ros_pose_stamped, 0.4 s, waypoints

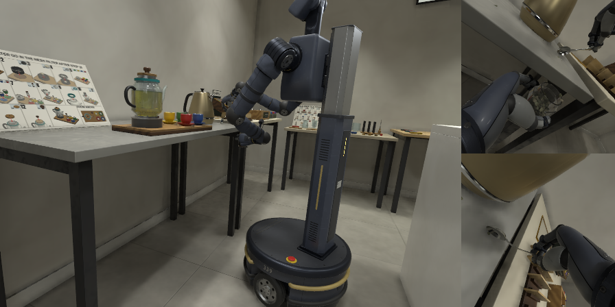R 682 -123 890, 30 -53 -79, 93 36 11, 0, tips 14 42 125, 24 53 125, 6 54 125, -10 43 56, -22 42 51. L 495 -93 720, 67 -69 -26, -72 -70 0, 56, tips 15 -11 125, 24 -82 125, 7 -83 126, -10 -43 56, -22 -41 51. Base. Camera -559 1161 931, 67 -72 -19, -72 -69 7
right_pose: {position: {x: 0.6823, y: -0.1235, z: 0.8903}, orientation: {x: 0.549, y: 0.772, z: -0.134, w: 0.291}}
right_gripper: {position: 0.0000}
right_thumb: {thumb_x: 0.0140, thumb_y: 0.0421, thumb_z: 0.1245}
right_index: {index_x: 0.0239, index_y: 0.0527, index_z: 0.1245}
right_middle: {middle_x: 0.0060, middle_y: 0.0545, middle_z: 0.1254}
right_ring: {ring_x: -0.0100, ring_y: 0.0431, ring_z: 0.0562}
right_little: {little_x: -0.0218, little_y: 0.0417, little_z: 0.0507}
left_pose: {position: {x: 0.4952, y: -0.0935, z: 0.7201}, orientation: {x: 0.731, y: -0.307, z: 0.561, w: 0.239}}
left_gripper: {position: 0.0561}
left_thumb: {thumb_x: 0.0149, thumb_y: -0.0113, thumb_z: 0.1245}
left_index: {index_x: 0.0237, index_y: -0.0822, index_z: 0.1255}
left_middle: {middle_x: 0.0066, middle_y: -0.0827, middle_z: 0.1259}
left_ring: {ring_x: -0.0103, ring_y: -0.0430, ring_z: 0.0562}
left_little: {little_x: -0.0221, little_y: -0.0415, little_z: 0.0508}
base: {forward: 0.0000, left: 0.0000, turn_left: 0.000}

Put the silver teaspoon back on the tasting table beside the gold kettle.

right_pose: {position: {x: 0.6712, y: -0.1287, z: 0.8858}, orientation: {x: 0.556, y: 0.777, z: -0.109, w: 0.276}}
right_thumb: {thumb_x: 0.0173, thumb_y: 0.0569, thumb_z: 0.1193}
right_index: {index_x: 0.0222, index_y: 0.0448, index_z: 0.1213}
right_middle: {middle_x: 0.0054, middle_y: 0.0465, middle_z: 0.1216}
right_ring: {ring_x: -0.0101, ring_y: 0.0433, ring_z: 0.0561}
right_little: {little_x: -0.0214, little_y: 0.0417, little_z: 0.0506}
left_pose: {position: {x: 0.4946, y: -0.0931, z: 0.7209}, orientation: {x: 0.729, y: -0.311, z: 0.561, w: 0.239}}
left_gripper: {position: 0.0417}
left_thumb: {thumb_x: 0.0179, thumb_y: -0.0356, thumb_z: 0.1213}
left_index: {index_x: 0.0224, index_y: -0.0702, index_z: 0.1243}
left_middle: {middle_x: 0.0063, middle_y: -0.0688, middle_z: 0.1233}
left_ring: {ring_x: -0.0106, ring_y: -0.0424, ring_z: 0.0560}
left_little: {little_x: -0.0218, little_y: -0.0415, little_z: 0.0507}
base: {forward: 0.0000, left: 0.0000, turn_left: 0.001}
